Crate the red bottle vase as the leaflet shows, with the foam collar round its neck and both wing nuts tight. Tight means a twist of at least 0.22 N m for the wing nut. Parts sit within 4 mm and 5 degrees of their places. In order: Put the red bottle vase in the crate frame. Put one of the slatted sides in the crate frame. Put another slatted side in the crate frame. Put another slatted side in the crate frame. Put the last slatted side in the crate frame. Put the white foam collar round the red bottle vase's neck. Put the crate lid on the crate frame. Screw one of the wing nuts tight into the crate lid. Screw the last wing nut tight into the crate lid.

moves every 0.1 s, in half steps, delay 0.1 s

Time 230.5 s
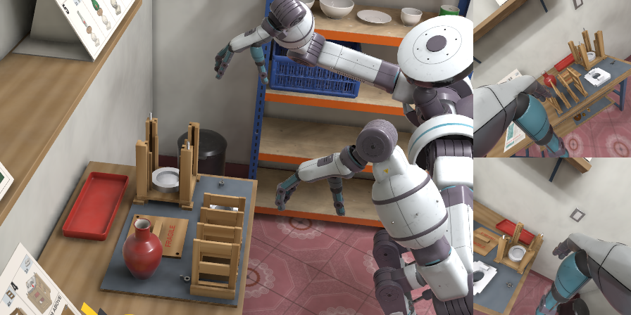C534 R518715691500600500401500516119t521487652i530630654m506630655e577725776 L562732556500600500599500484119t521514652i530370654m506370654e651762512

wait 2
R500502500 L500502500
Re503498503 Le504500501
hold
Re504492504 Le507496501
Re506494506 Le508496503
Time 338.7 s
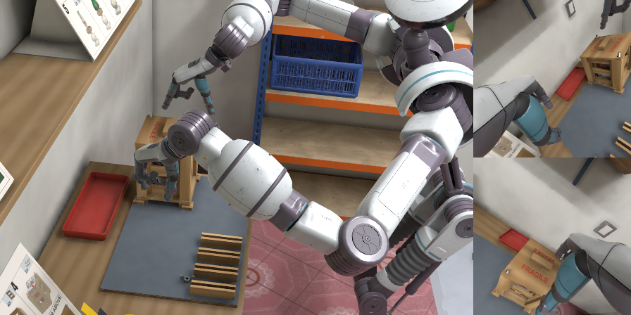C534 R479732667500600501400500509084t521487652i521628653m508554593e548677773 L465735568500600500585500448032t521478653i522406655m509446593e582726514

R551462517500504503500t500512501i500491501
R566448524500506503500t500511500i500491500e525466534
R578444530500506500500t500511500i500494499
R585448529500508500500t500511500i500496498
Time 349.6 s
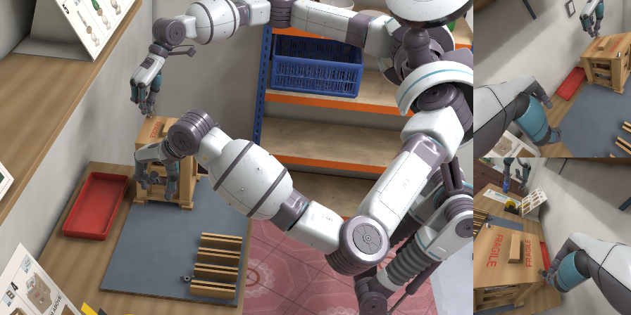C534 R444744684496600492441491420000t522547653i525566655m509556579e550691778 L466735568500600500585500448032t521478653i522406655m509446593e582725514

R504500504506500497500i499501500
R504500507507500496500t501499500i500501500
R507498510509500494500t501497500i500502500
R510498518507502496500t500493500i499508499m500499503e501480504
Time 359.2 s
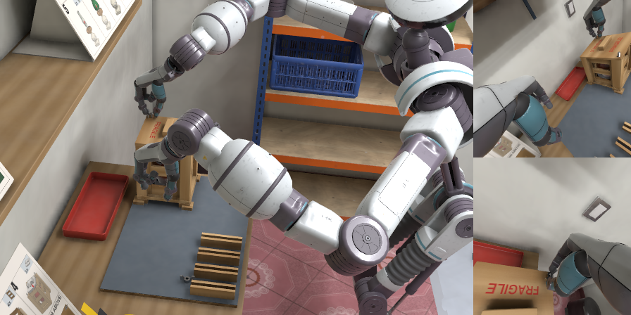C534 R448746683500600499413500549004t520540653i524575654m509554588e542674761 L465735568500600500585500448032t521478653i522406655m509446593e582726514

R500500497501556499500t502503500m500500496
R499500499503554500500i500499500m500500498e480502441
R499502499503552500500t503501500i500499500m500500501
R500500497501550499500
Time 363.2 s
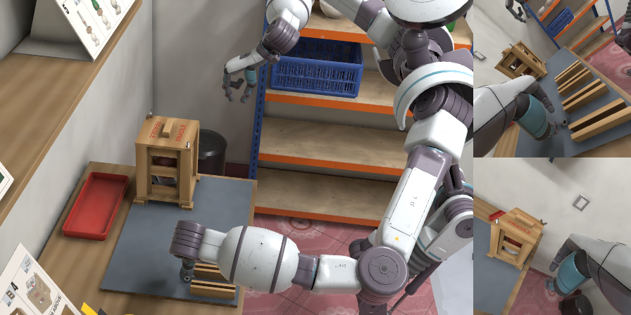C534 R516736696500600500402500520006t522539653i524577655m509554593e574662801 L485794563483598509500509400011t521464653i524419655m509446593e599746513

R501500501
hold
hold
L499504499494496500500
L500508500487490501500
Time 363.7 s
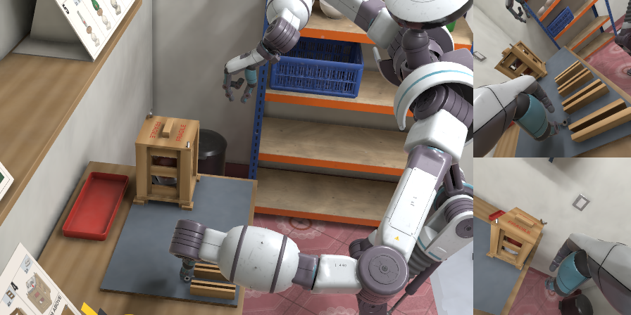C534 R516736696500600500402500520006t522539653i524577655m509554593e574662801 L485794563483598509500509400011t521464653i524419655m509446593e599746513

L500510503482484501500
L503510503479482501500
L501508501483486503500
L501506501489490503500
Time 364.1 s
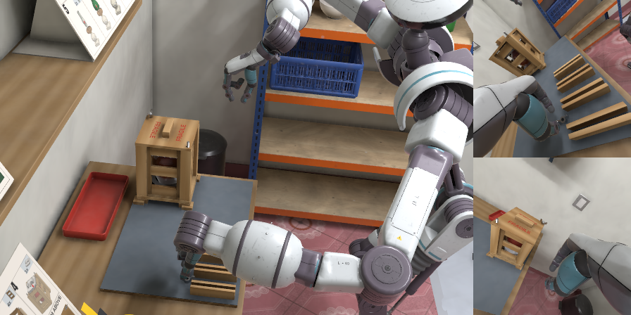C534 R516736696500600500402500520006t522539653i524577655m509554593e574662801 L485796562483598495510497401011t521464653i524419655m509446593e601745512

hold
hold
hold
L493514499
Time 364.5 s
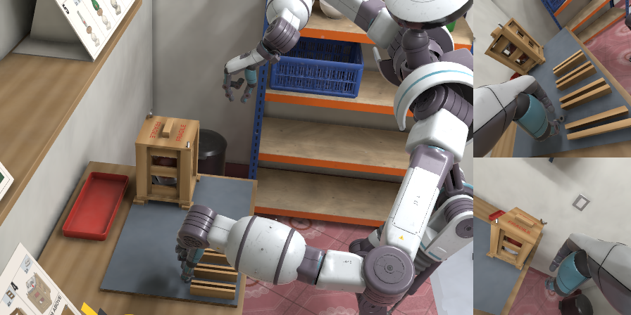C534 R516736696500600500402500520006t522539653i524577655m509554593e574662801 L485797562482598489515492401011t521464653i524419655m509446593e602744511

L487526496500502497500t500499501i500503500
L490528496t500496501i500504500
L493520499t500496500i500505499m500500499
L499514501t500498500i500502500m500500499
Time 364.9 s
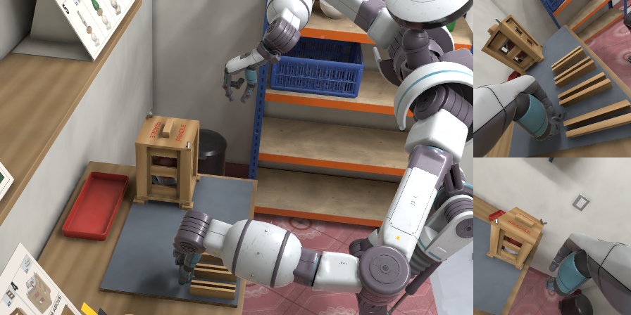C534 R516736696500600500402500520006t522539653i524577655m509554593e574662801 L484801561483598489514492401009t522463654i524421655m509446593e600746513

Lt500499500m500500499
Lm500500501
Lt500498500i500501500m500500501
Lt500495500i501505500
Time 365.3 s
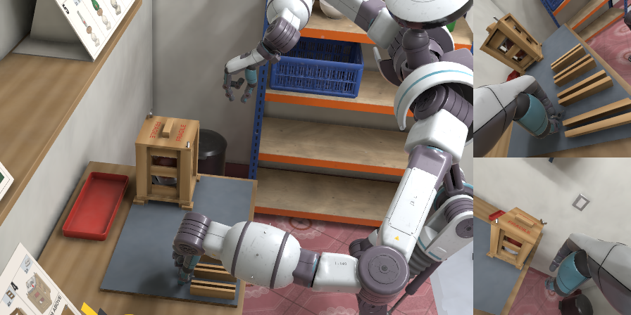C534 R517736696500600500402500520006t522539653i524577655m509554593e574662801 L483802562483598490514492401005t522461654i524424655m509446592e600747513

Lt500494500
Lt500494500i501506500
Lt500494500i501507500
Lt500494500i501508500
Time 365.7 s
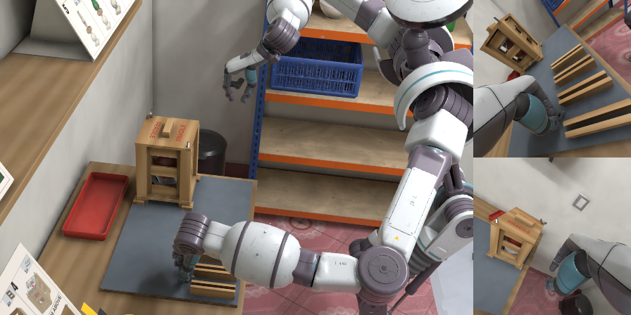C534 R517736696500600500402500520006t522539653i524577655m509554593e574662801 L483802562483598490514492401000t522455654i524427656m509446593e599747513

Lt500498499
Lt500493497i502511496m500500498
Lt501486495i502514495m500501496
Lt502480493i503515493
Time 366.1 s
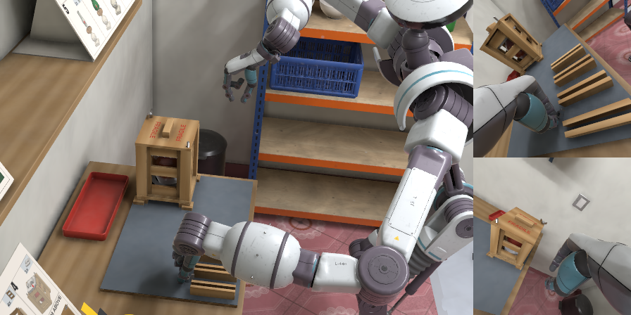C534 R516736696500600500402500520006t522539653i524577655m509554593e574662801 L483803562483598490514492401000t522453654i525433656m509446593e600747513

L501498499t501484495i501508497m500500496
L500490497t501487496i501507497m500500496
L499476499t502492498i501509497m500500496
L497452500t502494498i502509497m500500496
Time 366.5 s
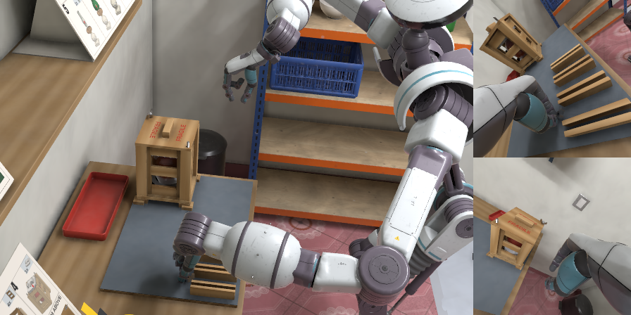C534 R517736696500600500402500520006t522539653i524577655m509554593e574662801 L484802561483598489514492401000t521450653i524431656m509446587e600746513

L499436501m500500496
L500440503m500500496
L499456501i501509497m500500496
L499478499
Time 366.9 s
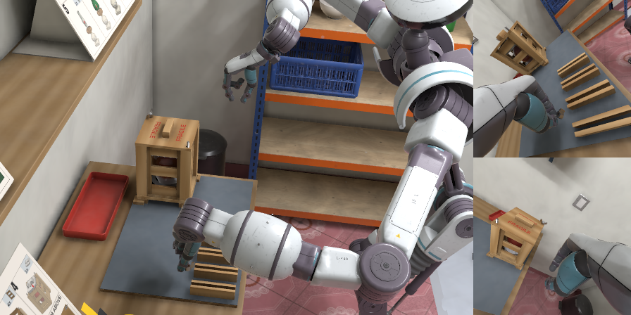C534 R516736696500600500402500520006t522539653i524577655m509554593e574662801 L483790562483598489514492401000t521450653i525431656m509446582e599743511

Lm500499498
hold
hold
L499486521500492503500e503494497
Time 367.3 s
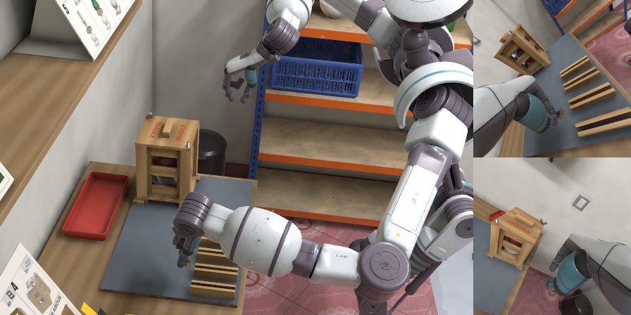C534 R516736696500600500402500520006t522539653i524577655m509554593e574662801 L483788561483598489514492401000t521451653i525431656m509445579e598742511

L497472545501482504500e504494496
L496458566503474506500
L493452578503468506500t502493498m500499499
L495442581504466507500t502492498
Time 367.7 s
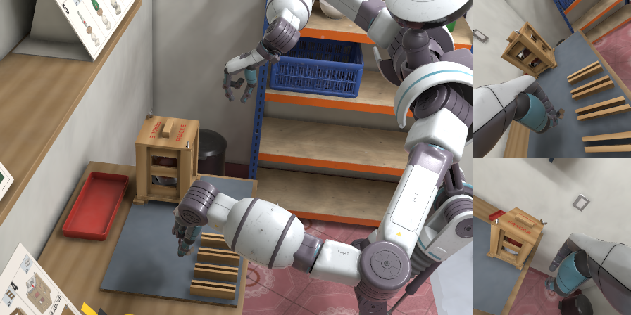C534 R517736696500600500402500520006t522539653i524577655m509554593e574662801 L483782570482598488526493404000t521451653i525431656m509445579e598741511

L498438578504466507500t503490497i502511496
L498440581503466508500t503489497i502513496
L497444585503464508500t503487496i502514495
L495446586506464509500t503486495i503516494
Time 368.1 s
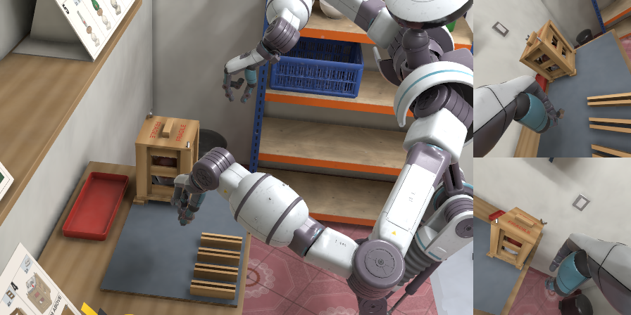C534 R516736696500600500402500520006t522539653i524577655m509554593e574662801 L482769587481597485550497413000t522450653i525431656m509444578e594742513

L494442585506466509500t503484494i503518493
L500440585504466507500
L503440588501466507500
L500442588501466507500
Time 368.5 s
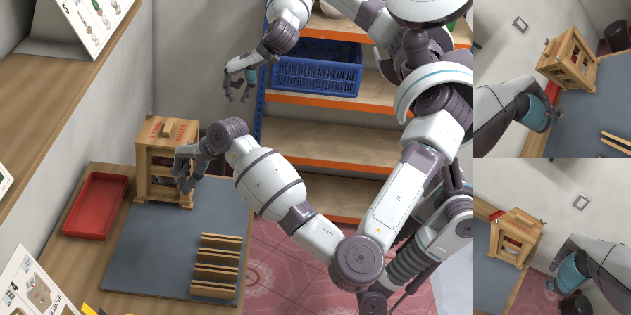C534 R516736696500600500402500520006t522539653i524577655m509554593e574662801 L481757605480596483571503430000t522450653i525432655m509444578e585746522

L494442585503466508500
L493442583503464508500
L494442585503464506500
L497446582503466506500
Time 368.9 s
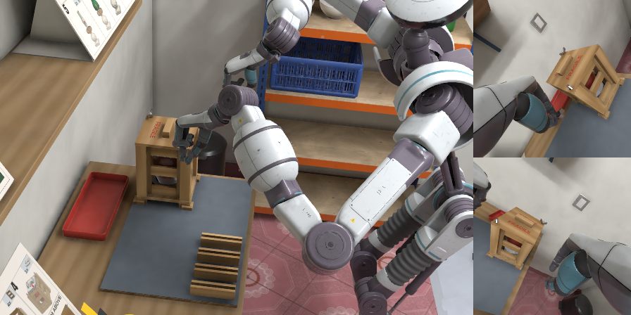C534 R516736696500600500402500520006t522539653i524577655m509554593e574662801 L481744623479596480587509451000t522450653i525432655m509444578e570748537

L497454576500470506500
L498486552499480504500
L497514528500490503500
L500524508499496501500
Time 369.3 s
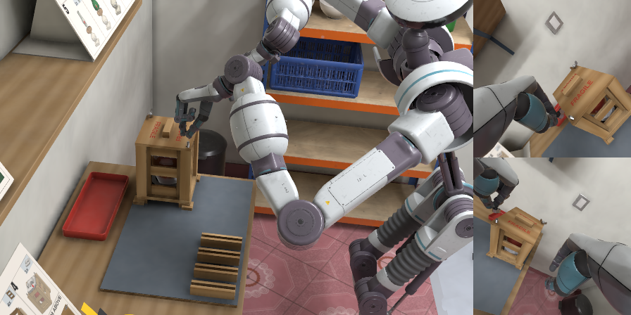C534 R516736696500600500402500520006t522539653i524577655m509554593e574662801 L480735639480595478595513471000t522450653i525432655m509444578e556747555

L500514500t504490497i502512496
L501506499500500500500t503494498i501508497
hold
hold
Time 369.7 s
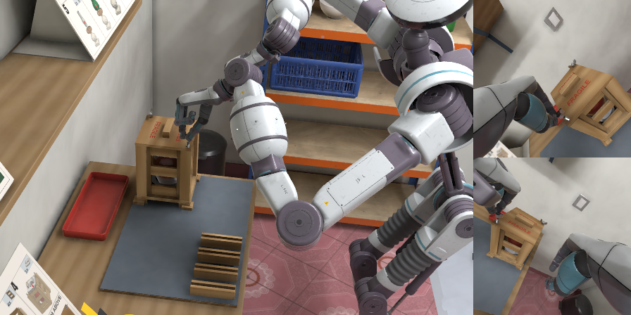C534 R516736696500600500402500520006t522539653i524577655m509554593e574662801 L480739640480595477595513473000t522450653i525431655m509444578e557749556

Li501508498
L499502499
L500506497496500501500
L500510497494500503500
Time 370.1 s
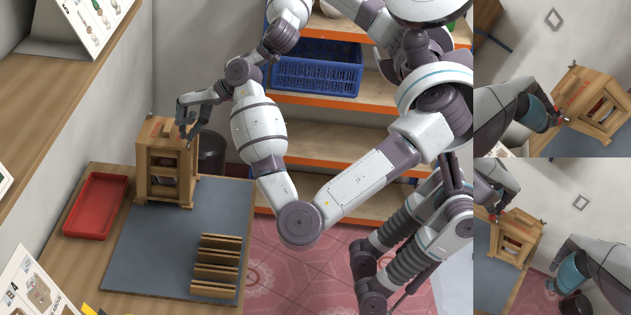C534 R516736696500600500402500520006t522539653i524577655m509554593e574662801 L480739640480595477595513473000t522451653i524431656m509444578e557749556

L500508497
L499506499499500501500
L499506499
L500508500
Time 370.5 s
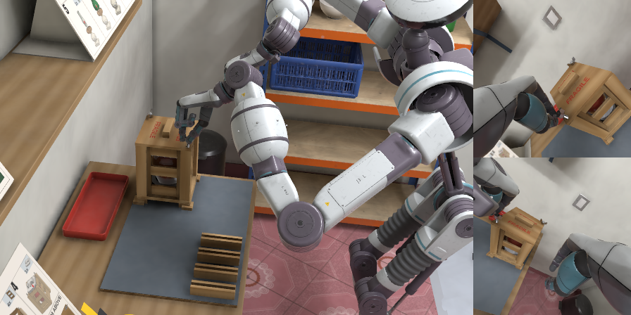C534 R516736696500600500402500520006t522539653i524577655m509554593e574662801 L480741639479594474595514472000t522451653i524431656m509444578e558749555

L499508501
L499508501
L500508500
L500508500
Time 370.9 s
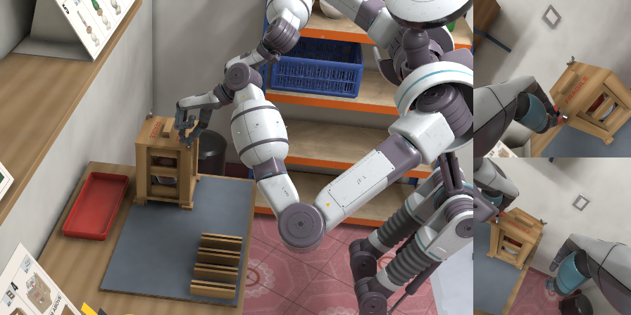C534 R516736696500600500402500520006t522539653i524577655m509554593e574662801 L480742639478594474595514472000t522451653i524431656m509444578e558750555

L500506500
hold
hold
hold
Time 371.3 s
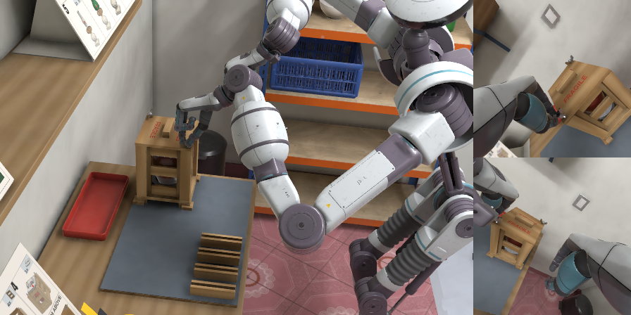C534 R516736696500600500402500520006t522539653i524577655m509554593e574662801 L480743639478594474595514472000t522451653i524432656m509444578e559751555

L500506500
L500510500
L499510499
L499506499t502494498i501506498e500496494
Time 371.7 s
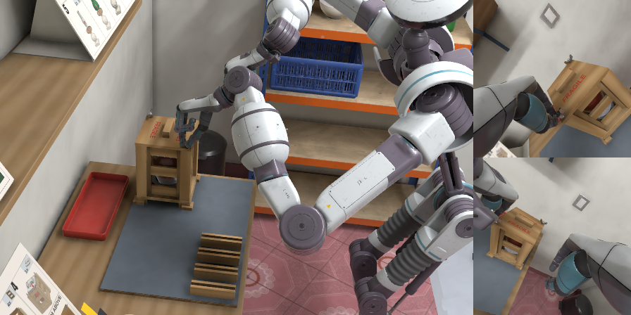C534 R517736696500600500402500520006t522539653i524577655m509554593e574662801 L480745639479594474595514472000t522451653i524432656m509444578e559751555

Lt500498499i500502499
L499504499501500499500t500501500i500499500
L497502497506500494500
L497500497513502490500t500501500i500499500
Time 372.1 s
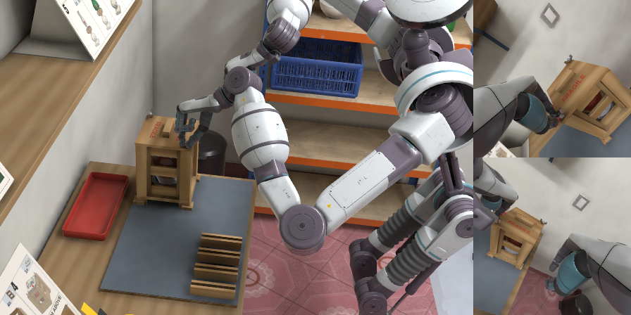C534 R517736696500600500402500520006t522539653i524577655m509554593e574662801 L480745639479595475595514472000t522452653i524431656m509444578e559751554

L497498497517502486500t500501500i500499500
L499496499521502482500t500503500i499497500
L501494507523504480500t500507500i499492499m500502503
L508494517523506480500t500510500i499490500m500501505
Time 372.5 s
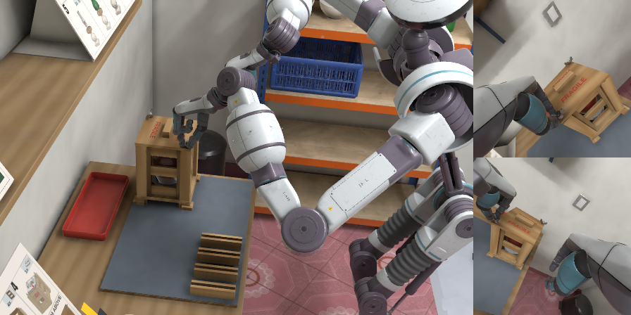C534 R516736696500600500402500520006t522539653i524577655m509554593e574662801 L480745640490599488596506472000t522455653i524429656m509444578e560752554

L521494527518506485500t500511500i499490499m500501510
L532498530510508490500t500512500i499490499
L541500521504508496500t500510500i499491499m500500504
L544500507501508499500i499494500m500500503
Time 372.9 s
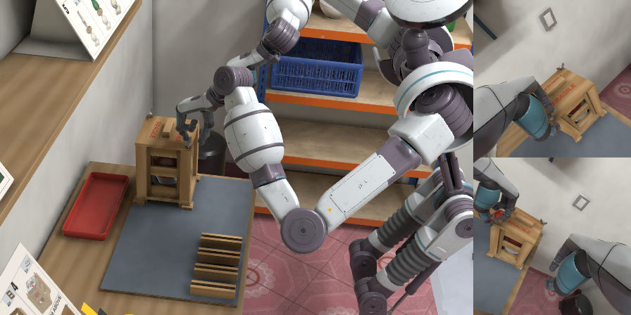C534 R516736696500600500402500520006t522539653i524577655m509554593e574662801 L486744646500600499594500467017t522468653i523416654m509446588e560755557

L541500487500508500500m500500503
L533502473500508500500
L520502460501508499500i500503500m500500503
L507500456500508497500
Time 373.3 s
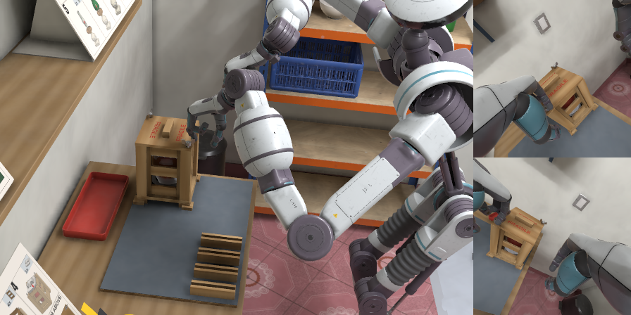C534 R516736696500600500402500520006t522539653i524577655m509554593e574662801 L493744643499600500592500461024t522472653i522409655m509446591e564757553

L489500458499508499500i500503500
L473500465500508500500
L462500479501508499500
L455500494500508500500i499500500
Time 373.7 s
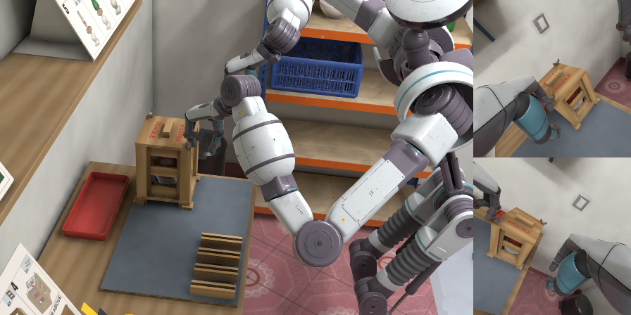C534 R517736696500600500402500520006t522539653i524577655m509554593e574662801 L491744635500600500590500455022t522473653i523414655m509446593e567756547

L458500511500508500500
L466500525500506500500i499497500
L481502535500506500500i499496500
L500504540500508500500i499495500
